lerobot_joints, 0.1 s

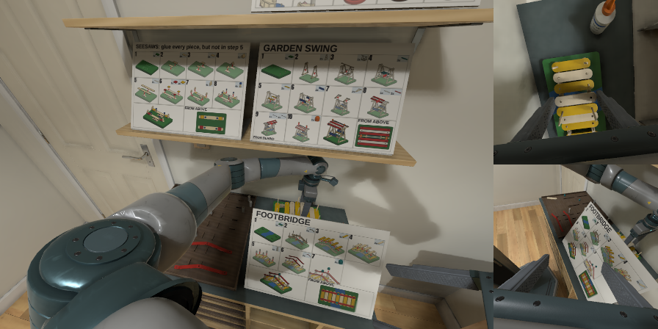R joints 53 44 -41 143 -87 78 -3, 393 -61 344, -1 71 -71, 100 1 0, 113. L joints 65 29 -71 71 -113 88 -22, 714 231 79, 0 0 -100, -87 -49 0, 89. Torso joints 823. Base. Head 42 36. Camera 122 58 744, 60 54 -59, 67 -74 0
{"right_j1.pos": 53.1, "right_j2.pos": 44.3, "right_j3.pos": -40.5, "right_j4.pos": 142.6, "right_j5.pos": -87.2, "right_j6.pos": 78.1, "right_j7.pos": -3.0, "right_grip.pos": 88, "left_j1.pos": 65.0, "left_j2.pos": 28.7, "left_j3.pos": -71.2, "left_j4.pos": 71.0, "left_j5.pos": -112.8, "left_j6.pos": 88.3, "left_j7.pos": -21.6, "left_grip.pos": 69, "t1.pos": 822.9, "forward.pos": 0.0, "left.pos": 0.0, "turn_left.pos": 0.0, "pan.pos": 41.9, "tilt.pos": 36.0}

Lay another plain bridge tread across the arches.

{"right_j1.pos": 53.1, "right_j2.pos": 44.3, "right_j3.pos": -40.5, "right_j4.pos": 142.6, "right_j5.pos": -87.2, "right_j6.pos": 78.1, "right_j7.pos": -3.0, "right_grip.pos": 88, "left_j1.pos": 64.8, "left_j2.pos": 28.7, "left_j3.pos": -71.3, "left_j4.pos": 70.9, "left_j5.pos": -112.8, "left_j6.pos": 88.1, "left_j7.pos": -21.7, "left_grip.pos": 66, "t1.pos": 822.9, "forward.pos": 0.1, "left.pos": -0.1, "turn_left.pos": 0.0, "pan.pos": 41.9, "tilt.pos": 36.0}
